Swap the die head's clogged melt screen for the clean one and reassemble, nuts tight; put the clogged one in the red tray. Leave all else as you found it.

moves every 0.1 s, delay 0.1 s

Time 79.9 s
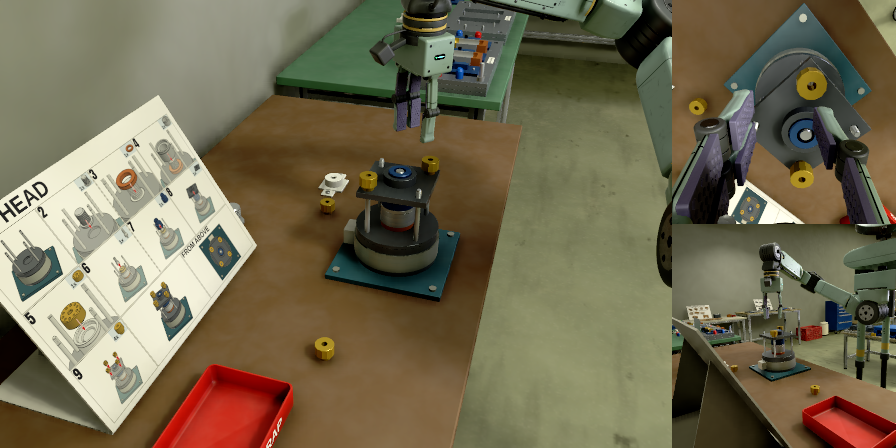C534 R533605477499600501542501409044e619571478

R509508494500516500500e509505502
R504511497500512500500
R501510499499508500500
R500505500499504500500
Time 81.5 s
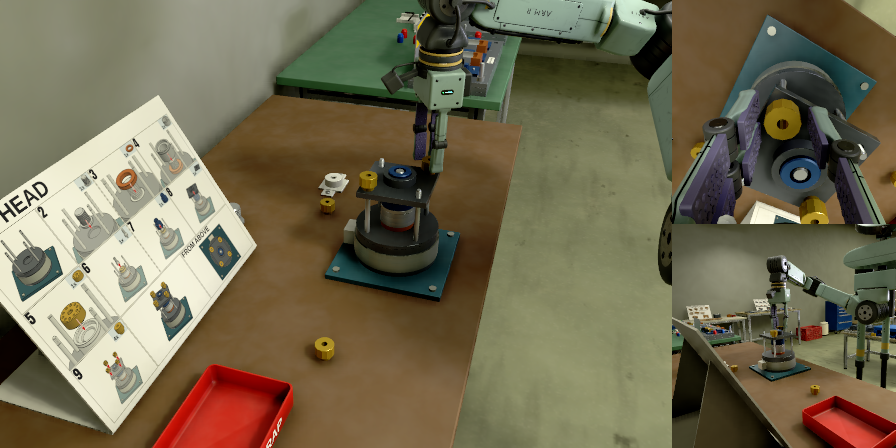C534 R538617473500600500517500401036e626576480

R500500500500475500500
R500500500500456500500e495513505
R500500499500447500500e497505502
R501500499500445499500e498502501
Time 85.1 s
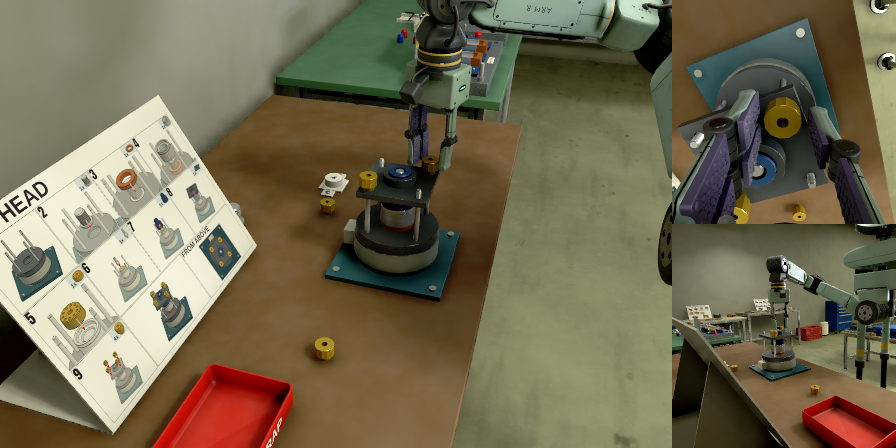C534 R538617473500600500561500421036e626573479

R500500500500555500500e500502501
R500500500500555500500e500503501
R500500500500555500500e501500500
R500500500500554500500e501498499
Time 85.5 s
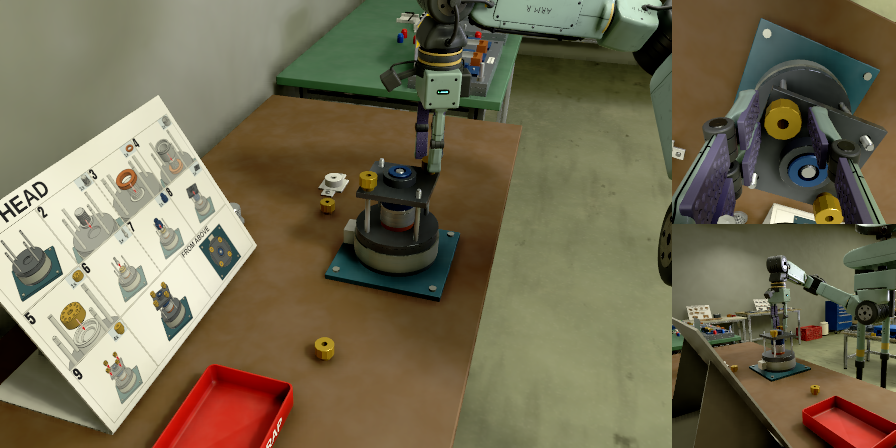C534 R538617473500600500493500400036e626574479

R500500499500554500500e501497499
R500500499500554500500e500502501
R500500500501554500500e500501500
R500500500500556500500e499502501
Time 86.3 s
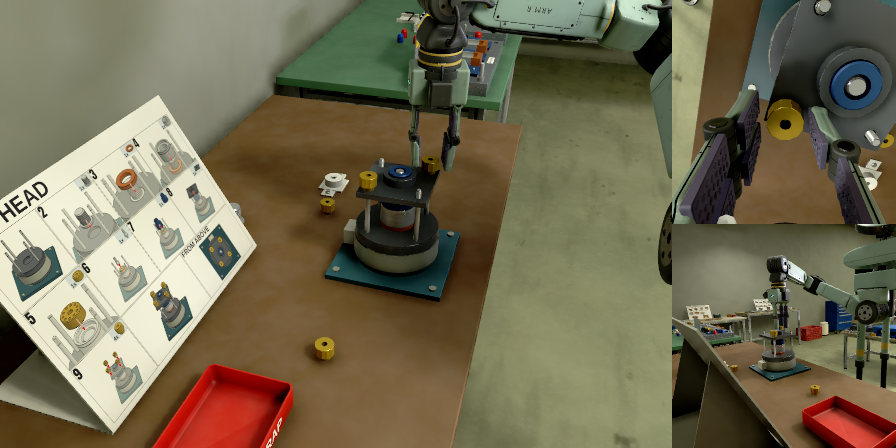C534 R538617473500600500403500526036e626573479

R500500500500555500500e499502501
R500500500500555500500e500500500
R500500500500551500482e501496498
R500500500500531500500
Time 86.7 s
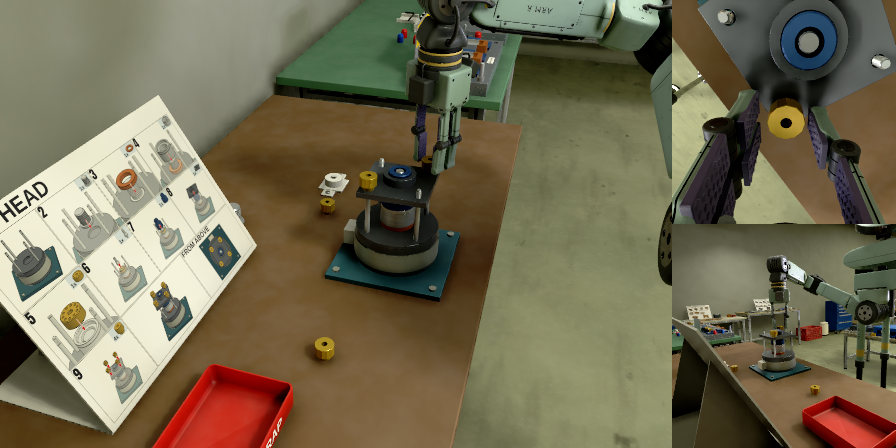C534 R538617473500600500452500588036e626573478

R500500500500505500500
R500500500500477500500
R501500499500456500500
R501500499500447499500e493525511
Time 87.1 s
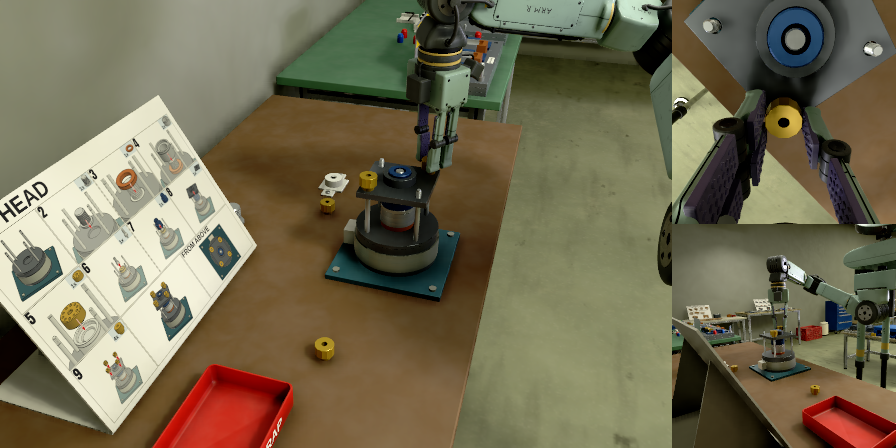C534 R537617473500600500439500579027e626574479

R501500499500444499500e495516507
R501500499499444500500e499505502
R501500499499444499500e501497499
R501500499500444499500e499500500
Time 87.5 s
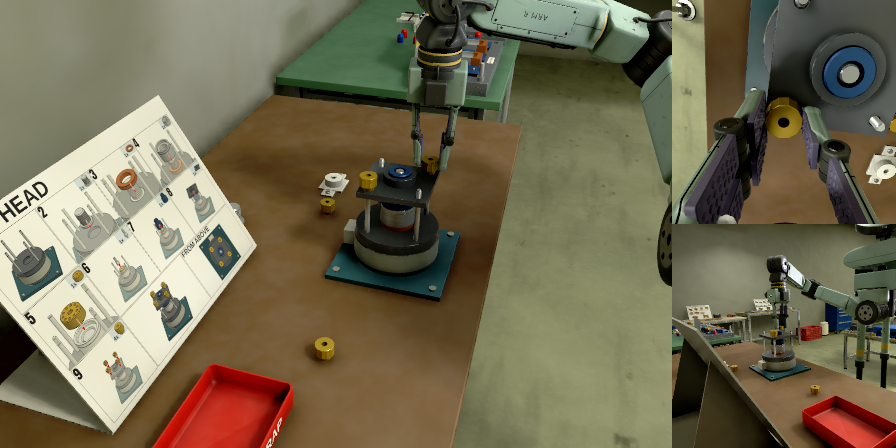C534 R537617473500600500400500510026e624580482

R501500499500444499500e500500500
R501500499500444499500e499503501
R501500499500443499500e500497499
R501500499500444499500e500497499
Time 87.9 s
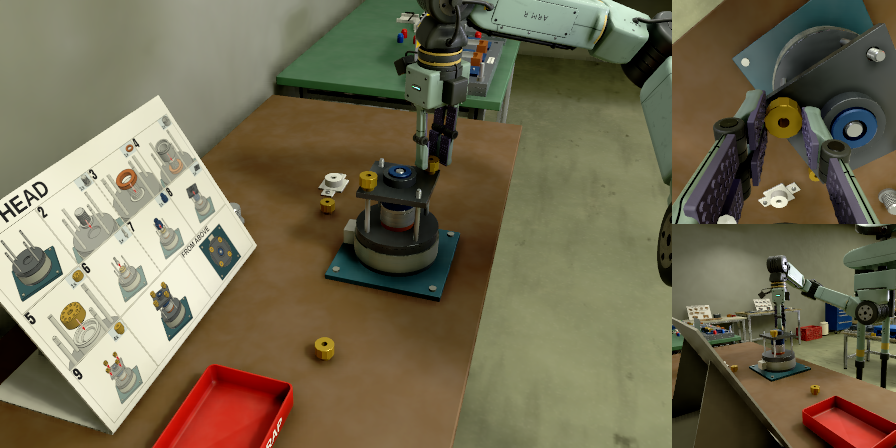C534 R537617473500600500425500433026e624580482

R501500499500444499500e501497499
R501500499500444499490e499502501
R501500499500444499500e500500500
R501500499500443500500e499500500
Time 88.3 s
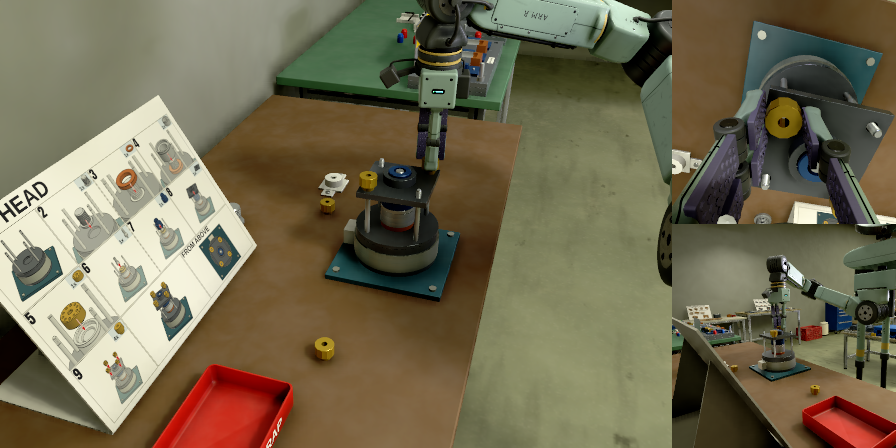C534 R537617473500600500498500400026e624580481

R501501499500443500500e500500500
R501501499500445500500e499502501
R501501499500445500500e500500500
R501501499500444500500e501498499
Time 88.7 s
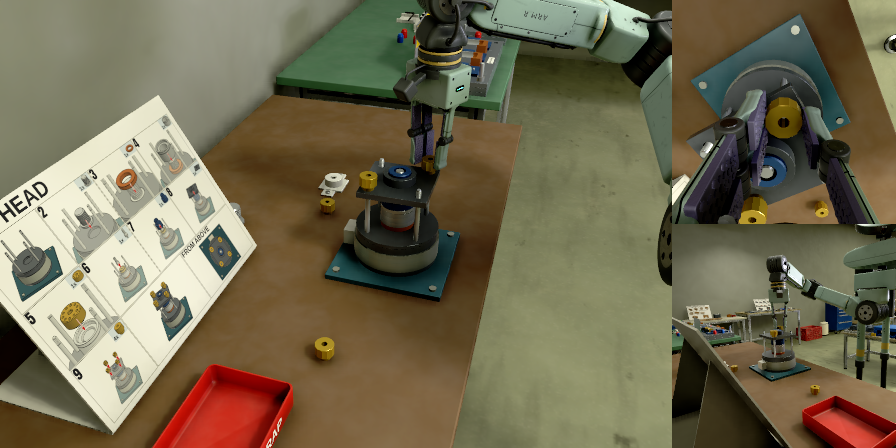C534 R538617473500600500572500431026e624580482

R501501499500444500500e500500500
R501501499500445500500e500500500
R501501499500443500500e500501500
R501501499500443500500e500501500
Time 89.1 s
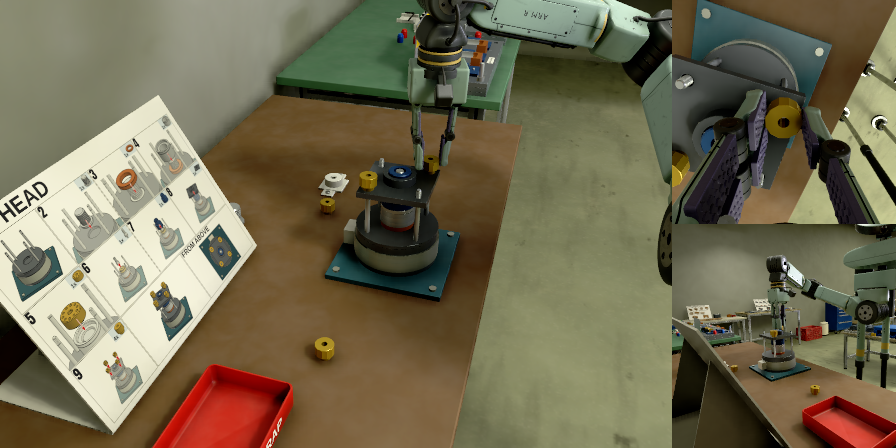C534 R538616473500600500600500506026e624579481

R501501499500443500500e500503501
R501501499500444500500e501497499
R501501499500444500500e500501500
R501501499500444500500
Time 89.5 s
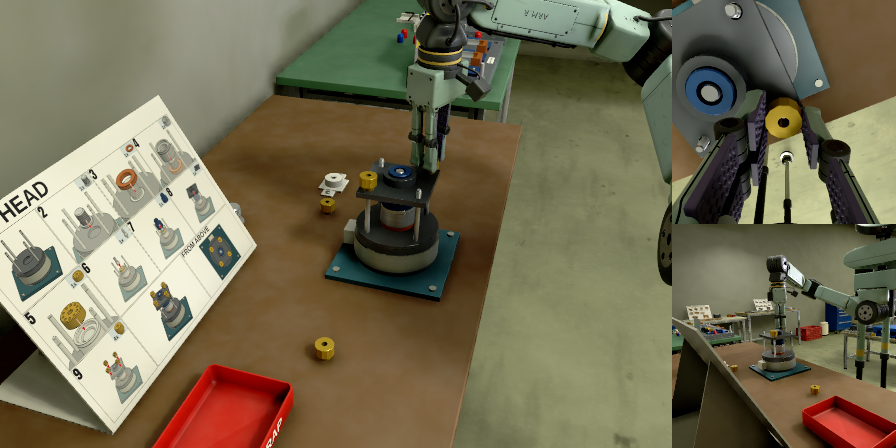C534 R538616473500600500563500578026e624579481

R501501499500448499500
R501501499500467499500
R501501499500487499500
hold
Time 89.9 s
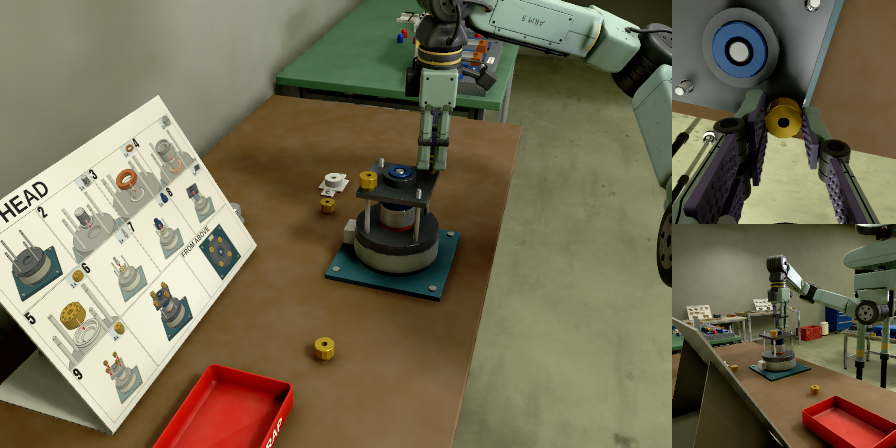C534 R537616474500600500509500600026e622585483

hold
R501501499500499500515
R501501499500499500510e502494498
Re503490497
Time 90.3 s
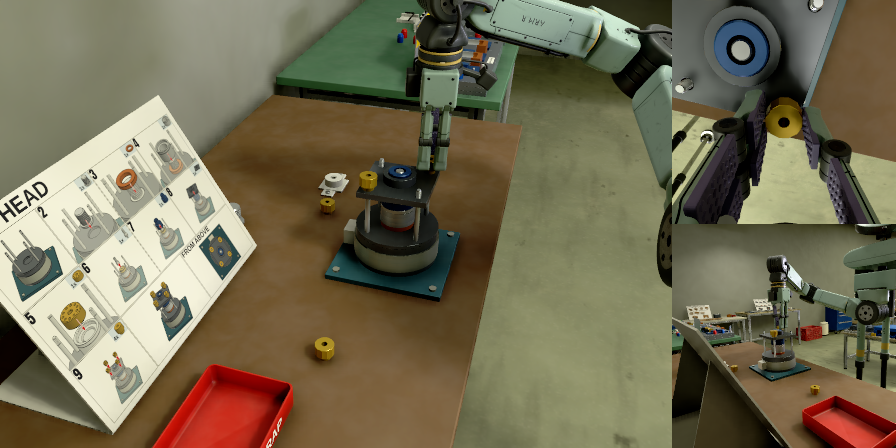C534 R538617473499600500508500600029e623585483

hold
R500500500500503500500
R500500500500522500500
R500500500500544500500e506480492
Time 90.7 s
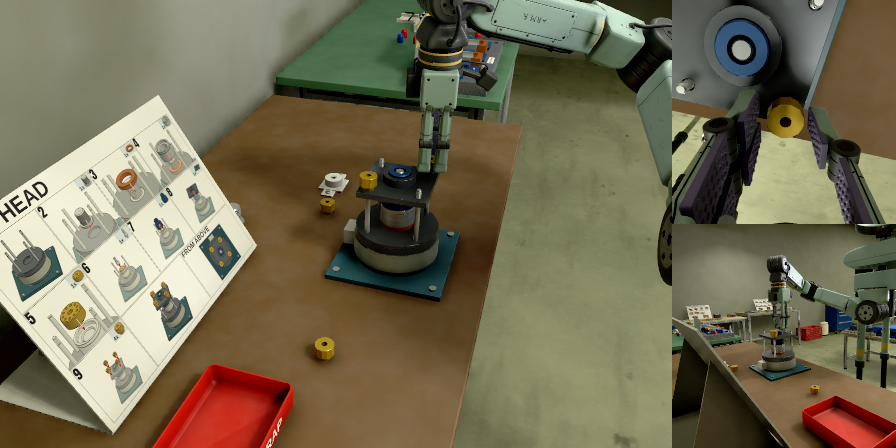C534 R538617473500600500514500599036e624583483

R500500500500554500500
R500499500500555500500
R500499500500555500500e504485493
R500500500500555500500e501498499
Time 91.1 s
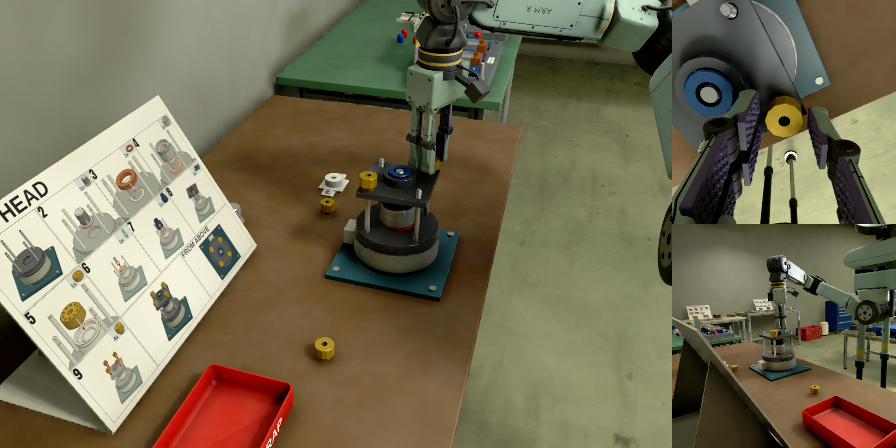C534 R538617473500600500580499560036e626574479

R500500500500555500500e500502501
R500500500500555500500e500502501
R500500500500556501500e500504502
R500500500500555501500e501500500
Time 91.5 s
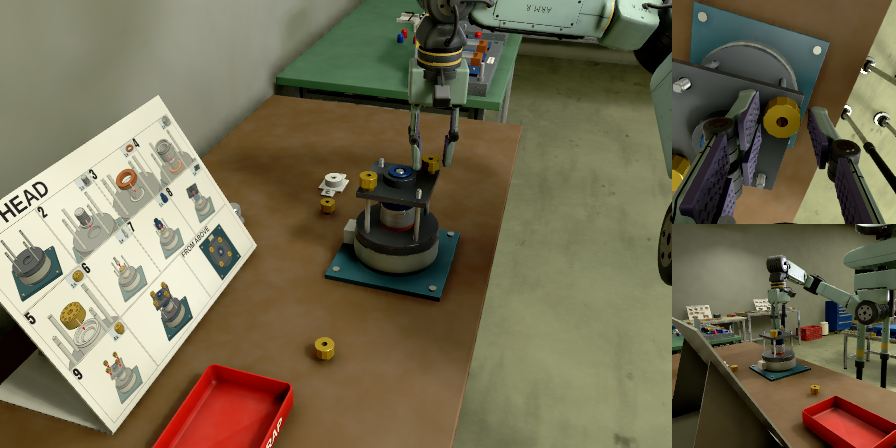C534 R538617473500600500598500481036e626573478

R500500500500555500500e500498499
R500500500500555500500e500498499
R500500500500554500500e499502501
R500500500500556500500e500501500
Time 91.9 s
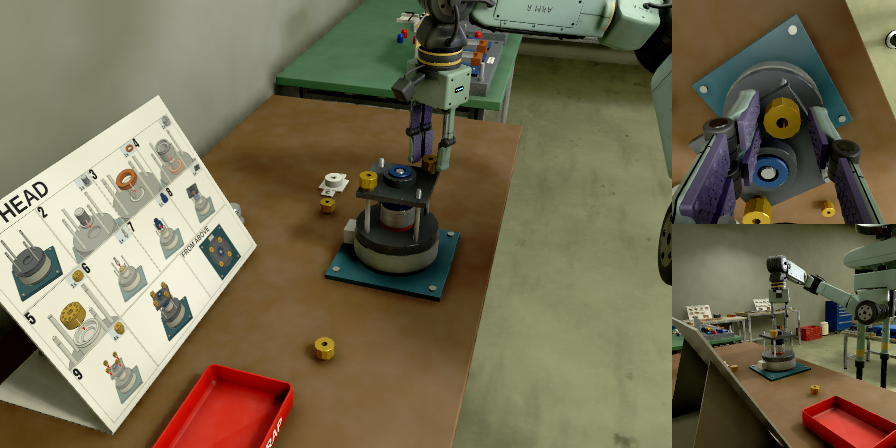C534 R538617473500600500552500415036e626573478

R500500500500555500500e500502501
R500500500500555500500e500504502
R500500499500555500500e500499500
R500501500500554500500e501498499
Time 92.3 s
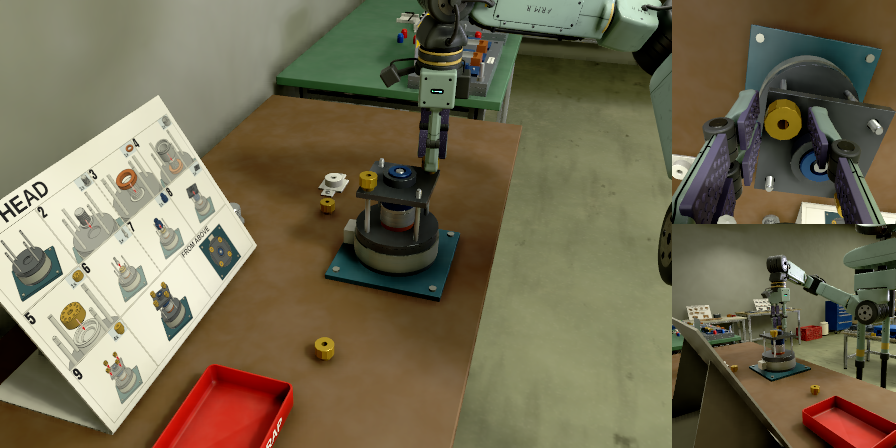C534 R538617473500600500463500407036e626573479

R500500500500555500500e501497498
R500500500500555500500e500502501
R500500500500556500500e500501501
R500500500500554500500e500502501
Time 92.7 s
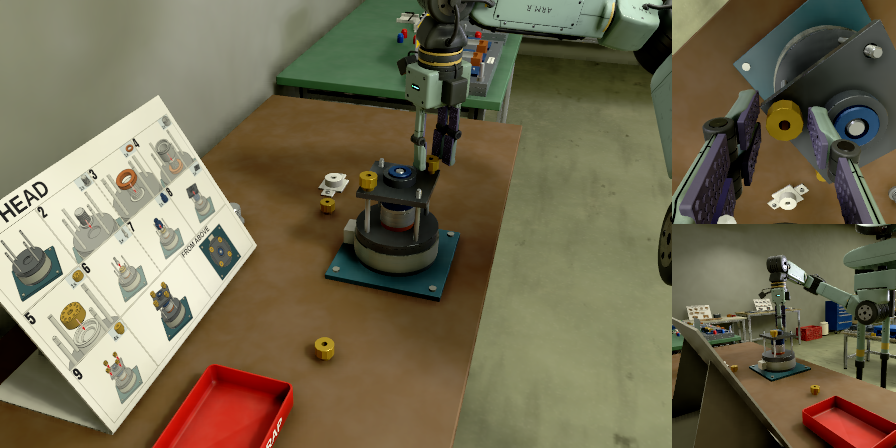C534 R538617473500600500410500456036e626573479

R500500500500554500500e500497498
R500500500500556500500e500498499
R500500500500555500500e499502501
R500500500500555500500e499500500
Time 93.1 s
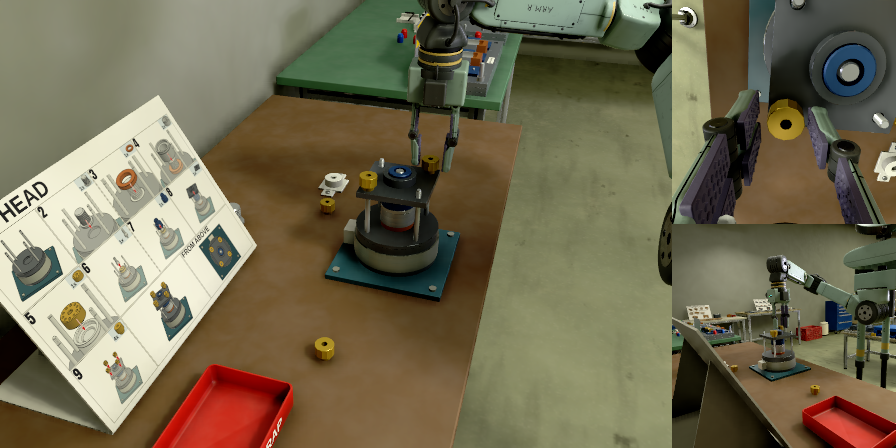C534 R538617473500600500407500536036e626573478

R500500500500555500500e500497498
R500500500500552500482e500497499
R500500500500530500500
R500500500500506500500
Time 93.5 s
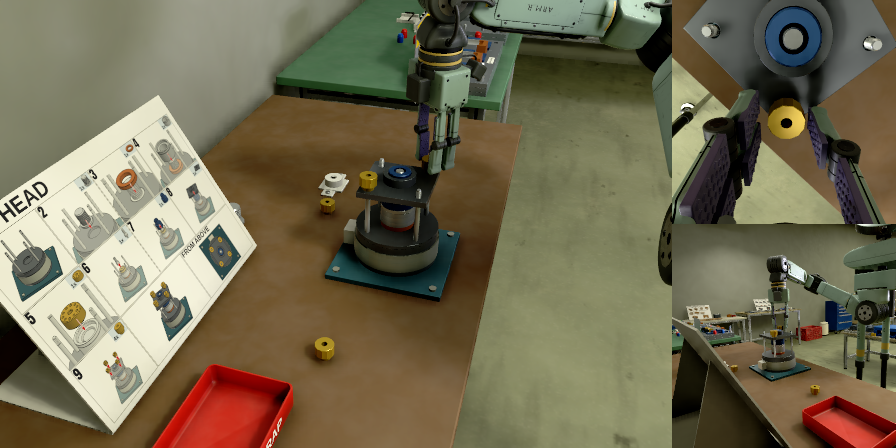C534 R538617473500600500459500591032e626572478

R500500500500477500500
R501500499500455499500e494521509
R501500499500445499500
R501500499500444500500e497510504
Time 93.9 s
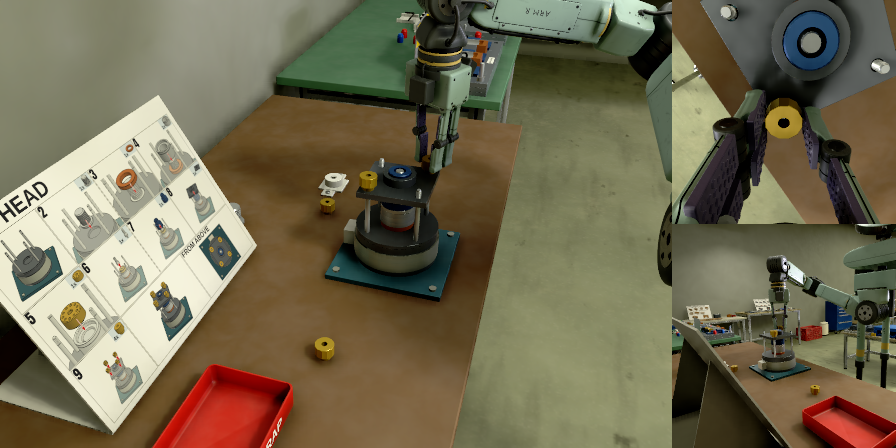C534 R538617474500600501424500565027e625576480

R501500499499444500500
R501500499499445499500e500499500
R501500499500443499500
R501500499500444499500e500499500
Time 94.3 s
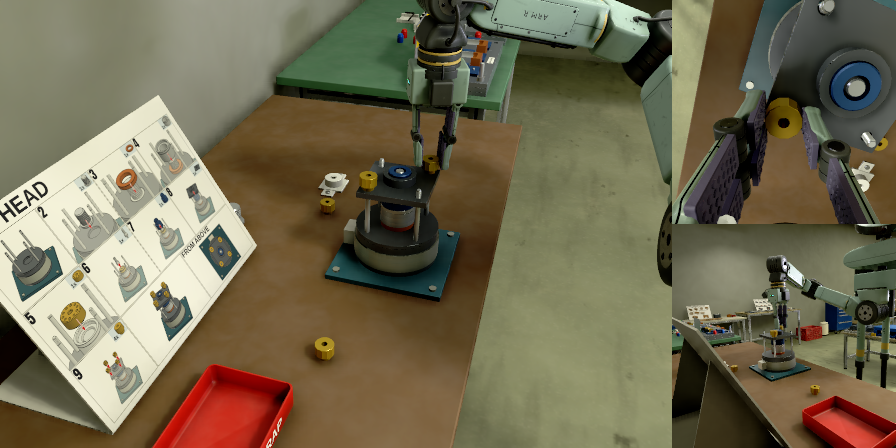C534 R537617474500600500401500490026e624579481

R501500499500443499500e501498499
R502500499500443499500e501496498
R501500499500444499500e500500500
R501500499500444499500e500499500
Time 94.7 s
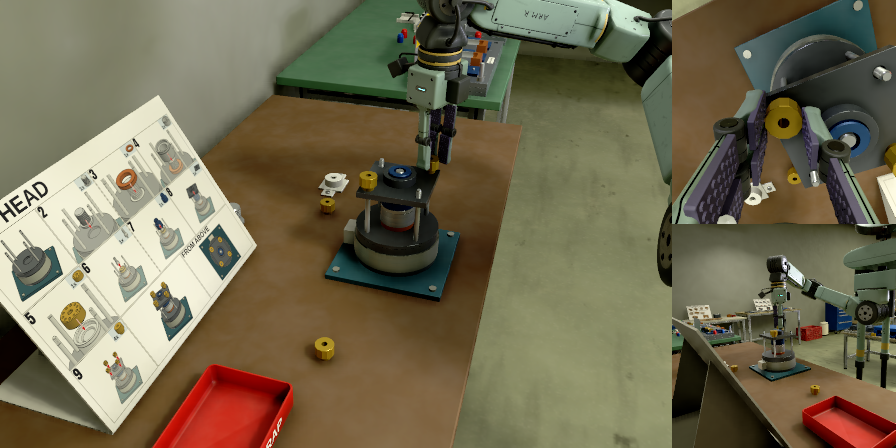C534 R537617473500600500441500420026e625579481

R501500499500444499500e499502501
R501500499500444499500e500500500
R501500499500443499500e501496499
R502500499500443499500e500499500
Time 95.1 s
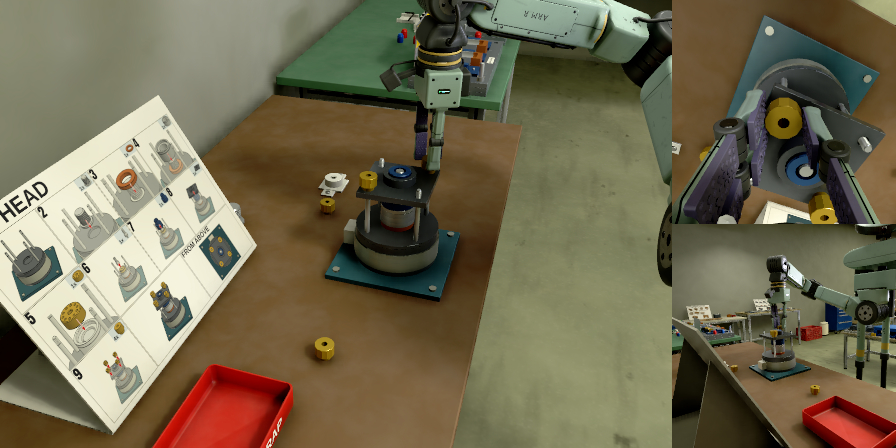C534 R537617473500600500529500404026e624579481

R501500499500444499500e500500500
R501500499500445500500e500501500
R501500499500444500500e501500500
R501500499500444500500e500500500
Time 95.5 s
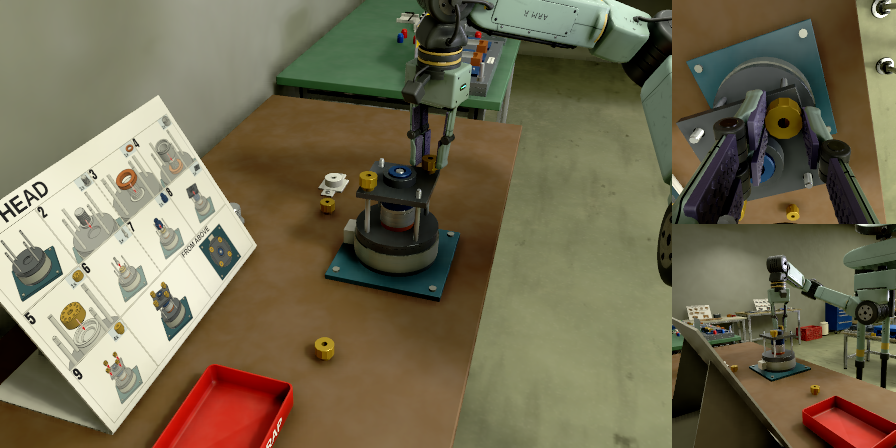C534 R537616473500600500589500455026e624580481

R501501499500443500500e501498499
R501501499500444500500e500503501
R501501499500444500500e500500500
R501501499500444499500e499502501
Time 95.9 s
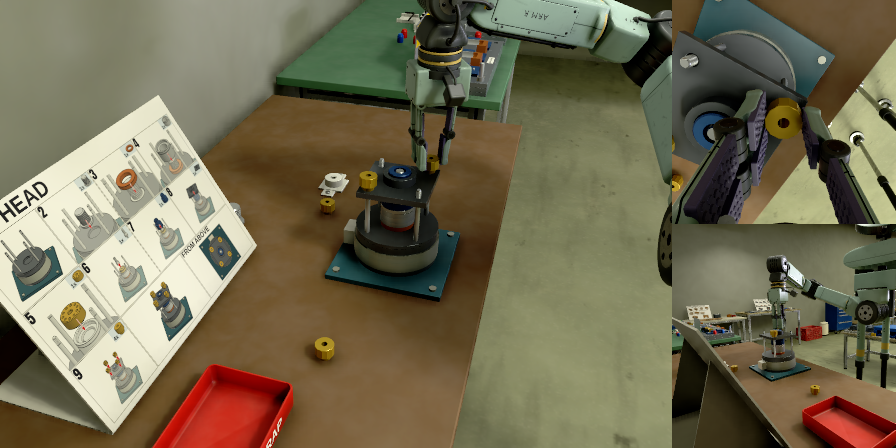C534 R538616473500600500596500526026e624580481

R501501499500443499500e500500500
R501501499500443499500e499503501
R501501499500444499500
R501501499500447499500e498505502
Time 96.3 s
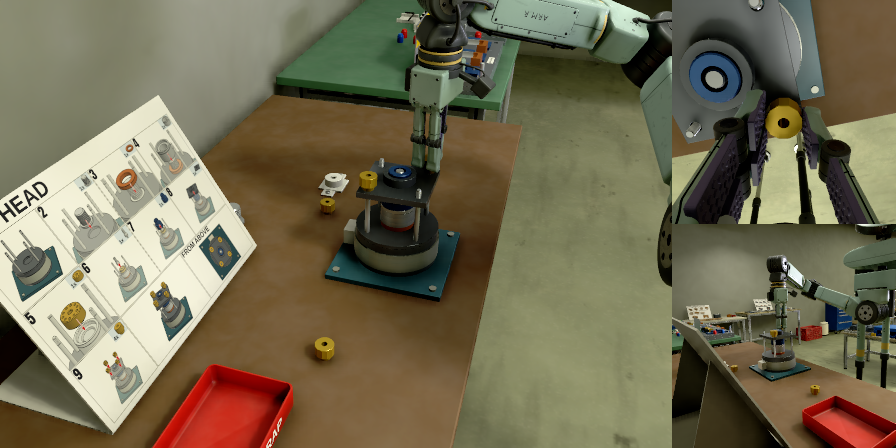C534 R538616473500600500545500589026e624580482

R501501499500467499500e502494498
hold
hold
hold
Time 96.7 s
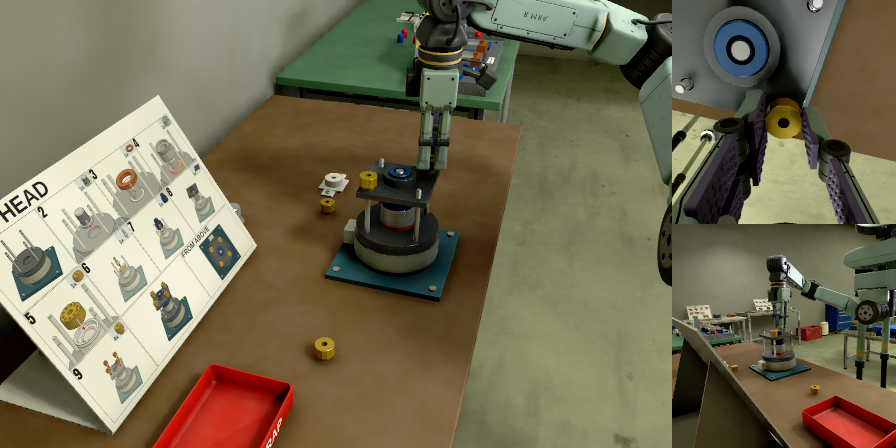C534 R538616473500600500508500600026e624581482

R501501499500499500514
R501501499500499500510
R500500499
hold
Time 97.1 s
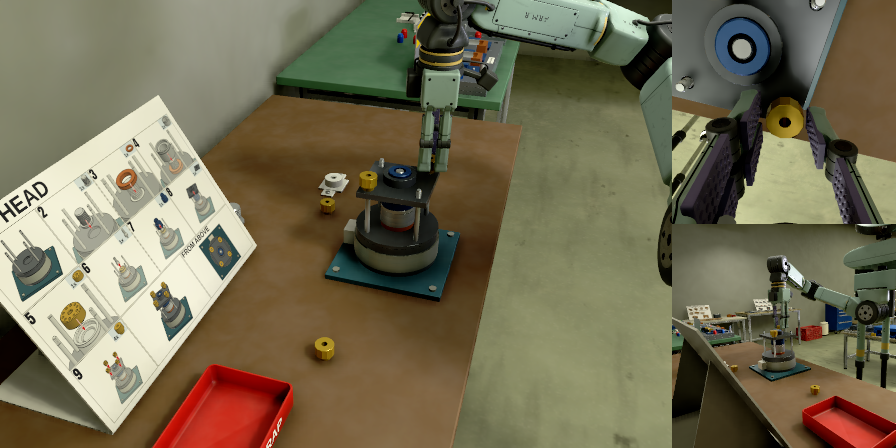C534 R538617473499600500508500600036e624581482

R500500500500512499500
R500500500500534499500
R500500500500550500500e507478491
R500500500500554501500
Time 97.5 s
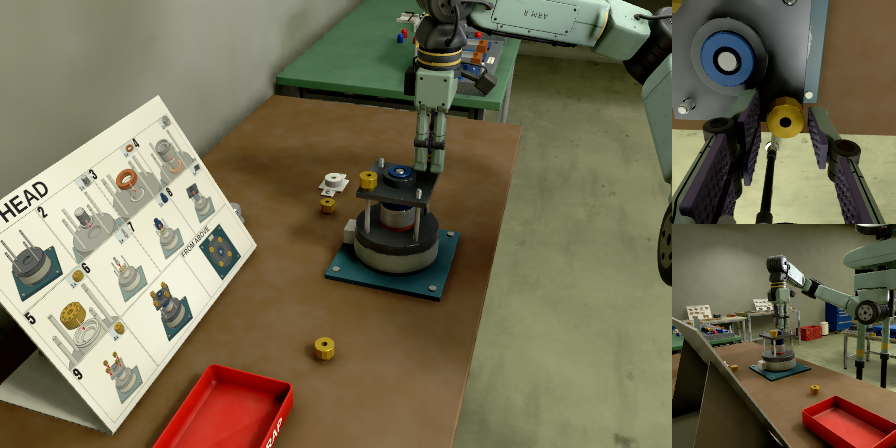C534 R538617473501600500540500592036e624578481

R501500500500555500500e504490495
R500500500500555500500e500501500
R499500500500556500500e500502501
R500500500500555500500e500504502
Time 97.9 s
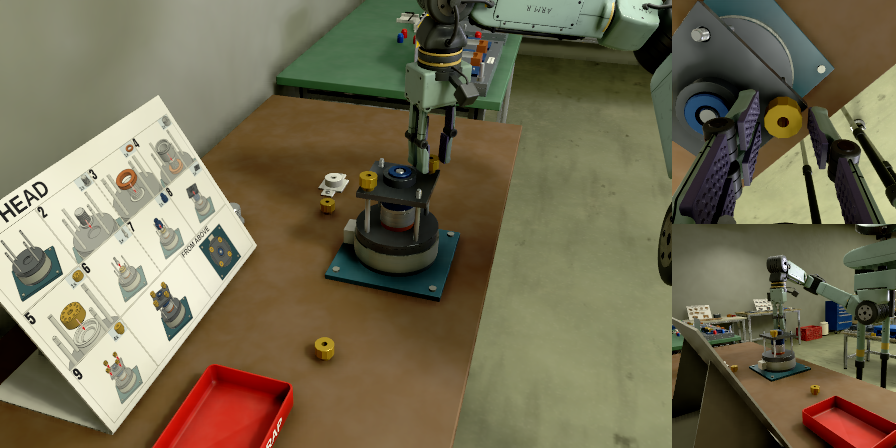C534 R538617473500600500595500532036e626573479

R500500500500555500500e501498499
R500500500500555500500e501499499
R500499500500555500500e501498499
R500500500500554500500e500502501
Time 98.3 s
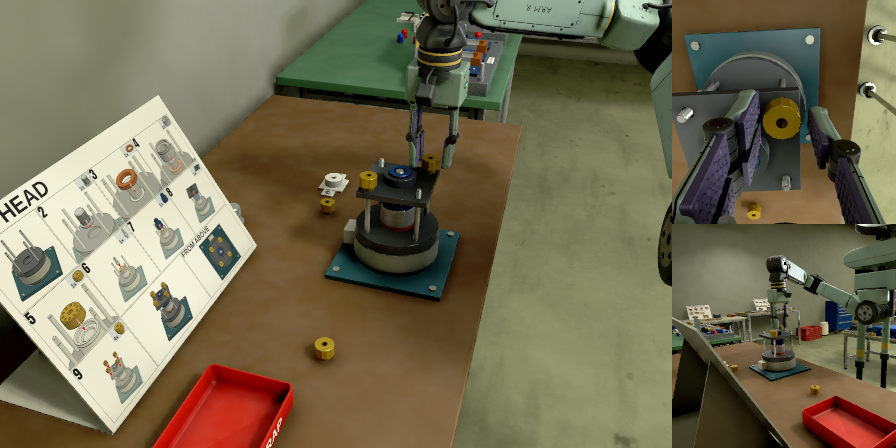C534 R538617473500600500583500444036e626573478

R500500500501556500500e500502501
R500500500501556500500e500500500
R500500500500554500500e500503502
R500500500500554501500e501500500
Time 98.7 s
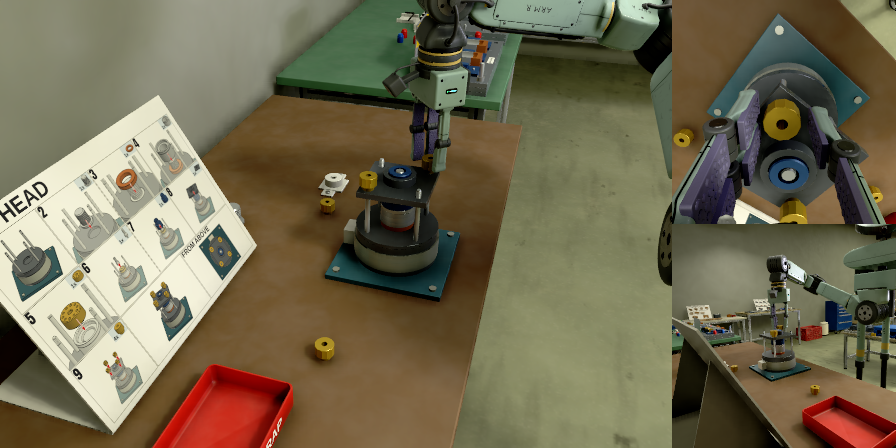C534 R538616473501600500514500401036e626574479

R499500500500555501500e501500500
R500500500500555500500e500498499
R500500500500555500500e499501500
R500500500500555500500e500502501
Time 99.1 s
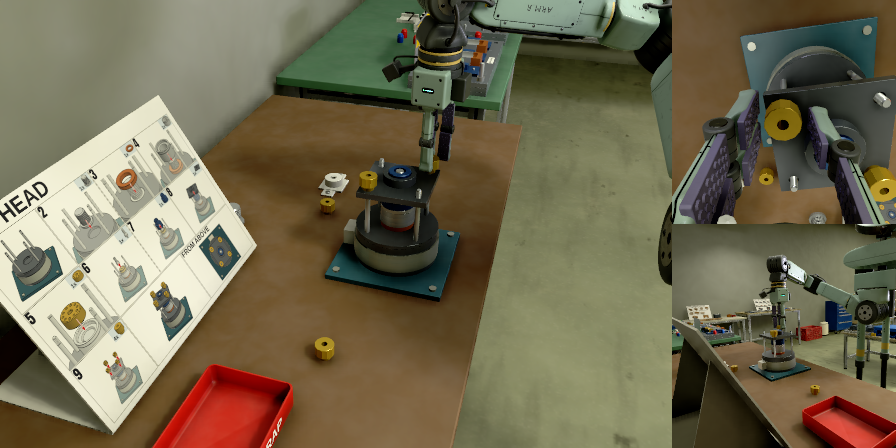C534 R538617473500600500445500416036e626573479

R500500500500556500500e500500500
R500500500500555500500e500498499
R500501500500554500500e500498499
R500500500500555500500e500502501
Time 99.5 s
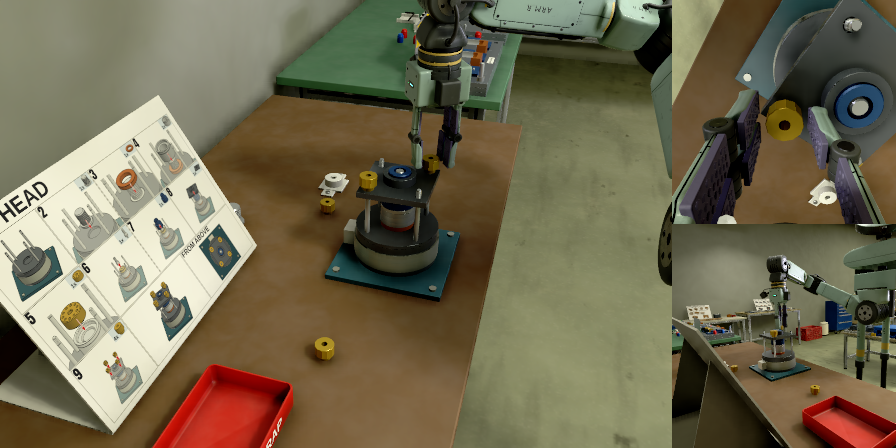C534 R538617473500600500401500485036e626573479

R500500500500555500500e500500500
R500500500500555500500e500502501
R500500500500555500500e500500500
R500500500500555500500e500498499
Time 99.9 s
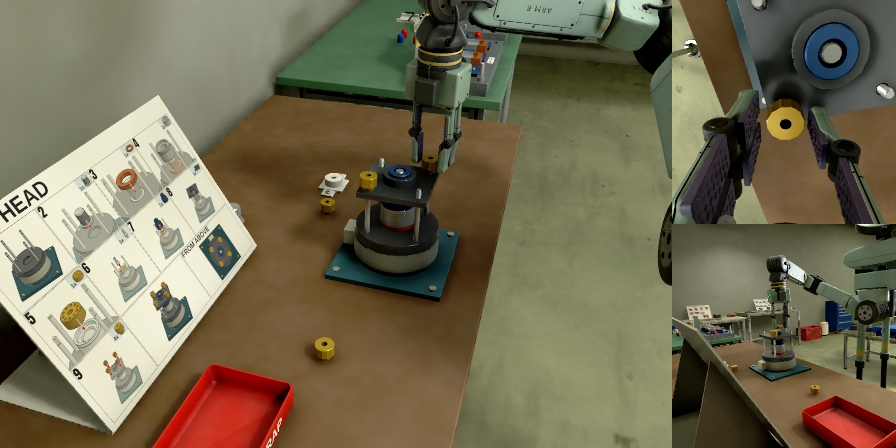C534 R538617473500600500422500562036e626573479

R500500500500542500482e501498499
hold
R500500500500491500500
R500500500500465500500
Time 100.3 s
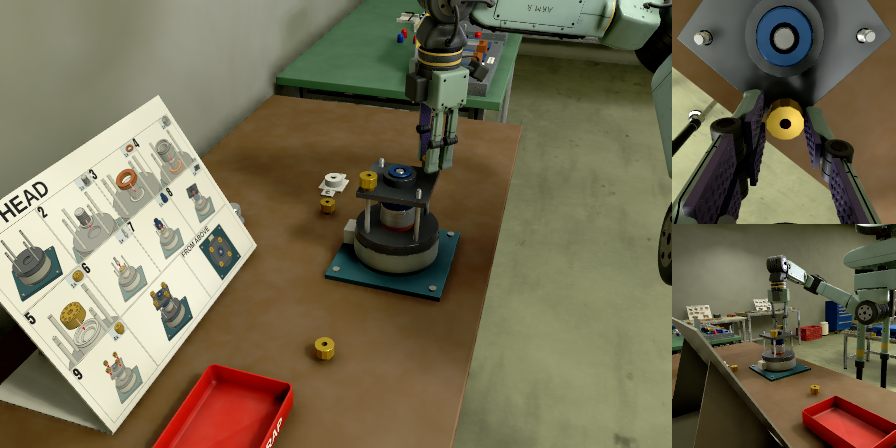C534 R538617473500600500457500590027e626573478

R501500499500450500500
R501500499500444500500
R501500499500444499500e497507503
R501500499500444499500e499502501
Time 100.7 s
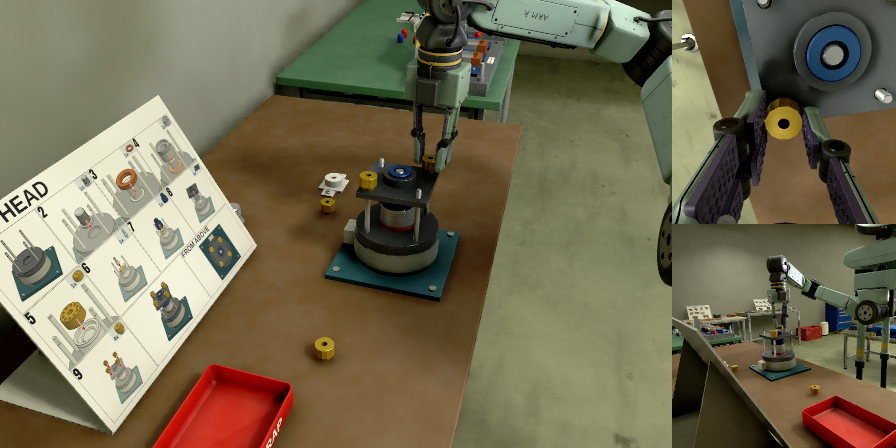C534 R537617474500600500408500540026e625580481

R501500499500443499500e500500500
R501500499500443499500e501495498
R501500499500444499500e500500500
R501500499500444499500e500499500
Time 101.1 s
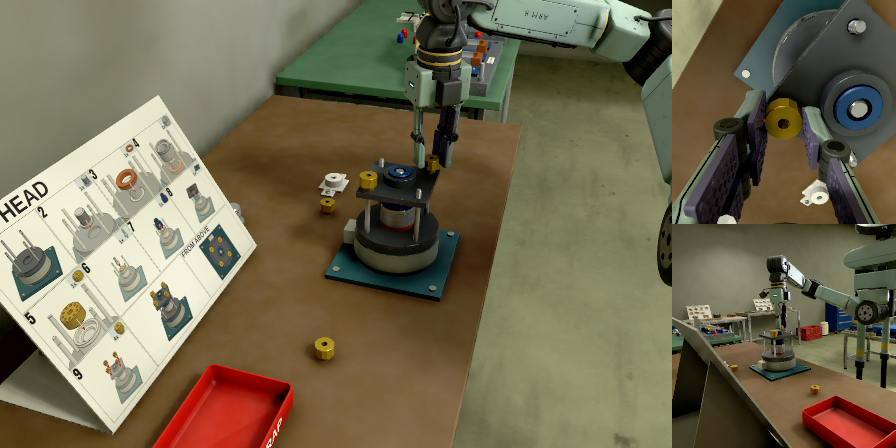C534 R537617473500600501409500459026e625579481

R501500499500444499500e499502501
R501500499500444499500e500499500
R501500499500443499500e499500500
R501500499500443499500e501495498
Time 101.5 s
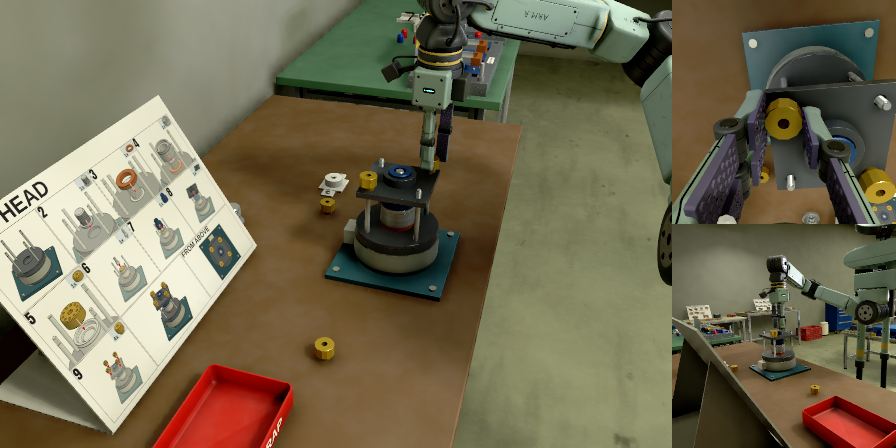C534 R537617473500600500467500405026e624580482

R501500499500443499500e499500500
R501500499500443499500e500499500
R501500499500443499490e499503501
R501500499500445500500e500500500
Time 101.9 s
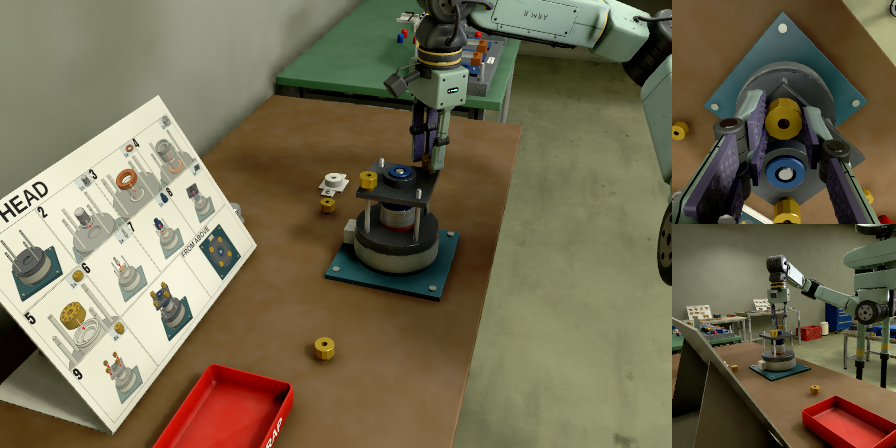C534 R537616473500600500548500412026e624579481

R501500499500443500500e499503501
R501500499500444500500e500500500
R501500499500444500500e501498499
R501500499500443500500e501497499
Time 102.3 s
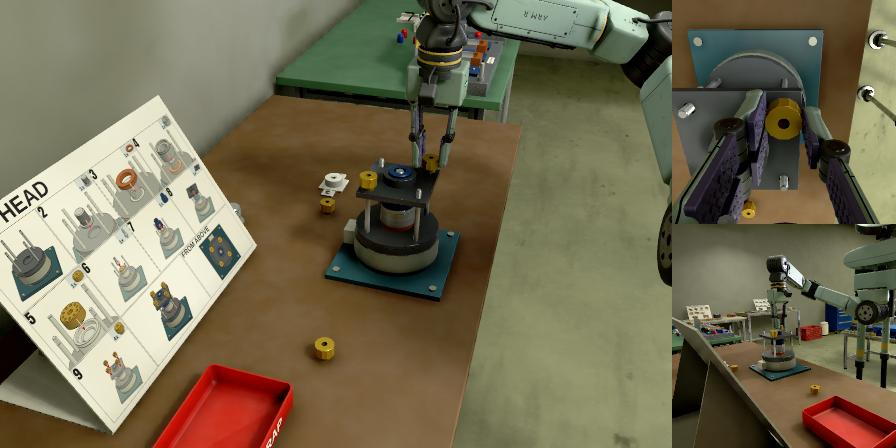C534 R538616473500600500597500476026e624580482

R501500499500444500500e500500500
R501500499500445500500e500500500
R501501499500445500500e499501500
R501501499500444500500e499501500
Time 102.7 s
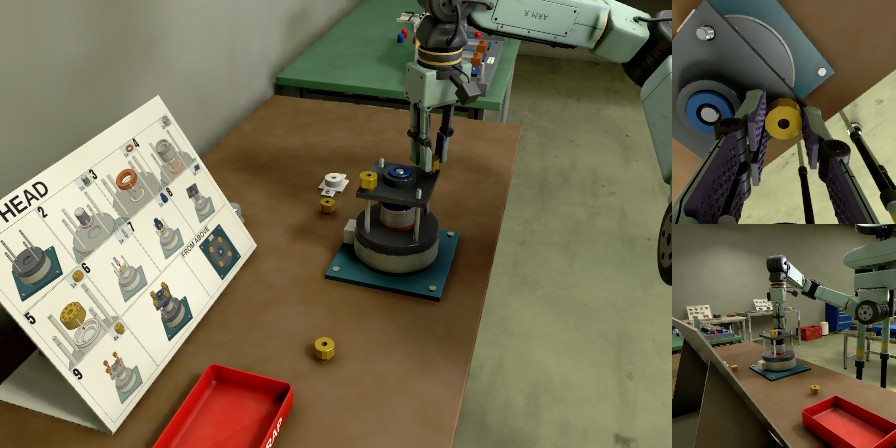C534 R538616473500600500584500554026e624580481

R501501499500443499500
R501501499500444499500e498505502
R501501499500456500500e501498499
R501501499500478500500
